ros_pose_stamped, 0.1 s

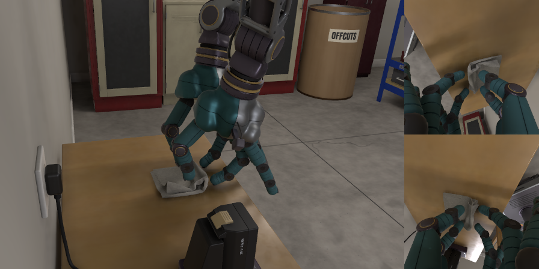R 693 172 900, 0 30 -95, -60 -77 -24, 40, tips 0 -35 232, 37 165 206, 0 33 235, -37 164 207. L 632 233 901, 30 -1 -95, 77 59 24, 39, tips 0 35 232, 37 -164 207, 0 -33 235, -37 -163 207. Camera 271 975 1389, 41 -81 -42, -88 -46 4
right_pose: {position: {x: 0.6934, y: 0.1723, z: 0.9001}, orientation: {x: -0.939, y: 0.311, z: 0.046, w: 0.143}}
right_gripper: {position: 0.0397}
right_thumb: {thumb_x: 0.0000, thumb_y: -0.0354, thumb_z: 0.2315}
right_index: {index_x: 0.0368, index_y: 0.1646, index_z: 0.2063}
right_middle: {middle_x: 0.0000, middle_y: 0.0327, middle_z: 0.2346}
right_ring: {ring_x: -0.0368, ring_y: 0.1635, ring_z: 0.2070}
left_pose: {position: {x: 0.6325, y: 0.2326, z: 0.9010}, orientation: {x: 0.451, y: 0.880, z: 0.066, w: 0.137}}
left_gripper: {position: 0.0395}
left_thumb: {thumb_x: 0.0000, thumb_y: 0.0351, thumb_z: 0.2320}
left_index: {index_x: 0.0368, index_y: -0.1641, index_z: 0.2066}
left_middle: {middle_x: 0.0000, middle_y: -0.0327, middle_z: 0.2347}
left_ring: {ring_x: -0.0368, ring_y: -0.1635, ring_z: 0.2070}

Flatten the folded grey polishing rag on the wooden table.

right_pose: {position: {x: 0.6950, y: 0.1734, z: 0.9012}, orientation: {x: -0.938, y: 0.311, z: 0.046, w: 0.143}}
right_thumb: {thumb_x: 0.0000, thumb_y: -0.0356, thumb_z: 0.2315}
right_index: {index_x: 0.0369, index_y: 0.1641, index_z: 0.2074}
right_middle: {middle_x: 0.0000, middle_y: 0.0329, middle_z: 0.2345}
right_ring: {ring_x: -0.0369, ring_y: 0.1637, ring_z: 0.2069}
left_pose: {position: {x: 0.6341, y: 0.2337, z: 0.9017}, orientation: {x: 0.451, y: 0.880, z: 0.066, w: 0.137}}
left_gripper: {position: 0.0400}
left_thumb: {thumb_x: 0.0000, thumb_y: 0.0360, thumb_z: 0.2319}
left_index: {index_x: 0.0369, index_y: -0.1638, index_z: 0.2067}
left_middle: {middle_x: 0.0000, middle_y: -0.0328, middle_z: 0.2350}
left_ring: {ring_x: -0.0369, ring_y: -0.1636, ring_z: 0.2069}
